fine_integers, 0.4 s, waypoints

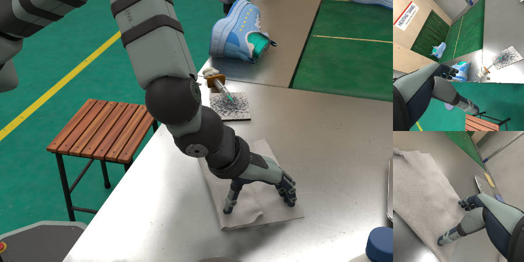R 426 -494 14, 0 0 -100, 99 -13 0, 81, tips 13 -11 103, 17 89 104, 3 90 106, -11 90 102. L 434 -49 235, 0 0 -100, -100 0 0, 81, tips 13 10 103, 18 -89 104, 3 -89 105, -11 -90 102. Camera 130 -946 543, 32 75 -58, 90 -43 -5
42621,-49402,1351,23570,20752,60,8060,1291,-1069,10320,1740,8908,10422,310,9003,10553,-1057,8988,10235,43406,-4908,23521,22218,-22210,-51,8060,1260,1029,10332,1775,-8900,10427,337,-8949,10526,-1057,-9013,10209

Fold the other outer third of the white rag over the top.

42469,-49465,2754,23636,20833,-54,8016,1283,-1017,10337,1733,8926,10433,309,8959,10571,-1050,8982,10239,43415,-4881,23560,22219,-22209,-24,8060,1260,1028,10332,1776,-8900,10427,337,-8949,10526,-1057,-9013,10209
